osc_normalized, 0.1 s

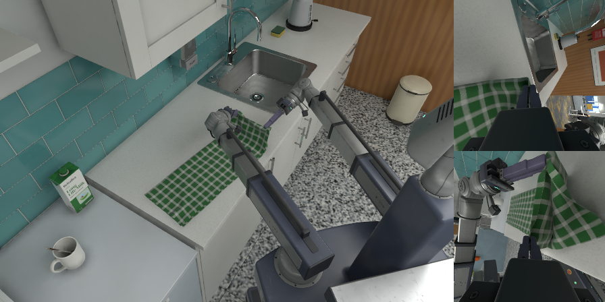R 671 78 120, -35 80 -49, 41 -34 -85, 2. L 786 190 119, 68 -54 -49, 23 -48 84, 3. Camera -328 482 1123, 66 -15 -74, -22 -98 0

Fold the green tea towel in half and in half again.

[-0.075, 0.105, 0.044, 0.032, 0.025, 0.004, 1.00, -0.072, 0.108, 0.043, -0.086, 0.012, -0.040, 0.99]
